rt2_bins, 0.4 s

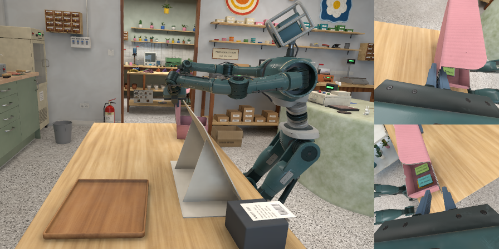R 600 -187 1013, 5 66 -75, 99 -15 -7, 28. L 612 98 983, -6 -72 -69, -100 1 7, 4. Base. Camera 513 1545 1244, 3 -97 -24, -100 -4 5

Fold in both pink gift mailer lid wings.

0 128 147 110 128 127 130 215 126 148 128 134 127 133 224 128 128 128
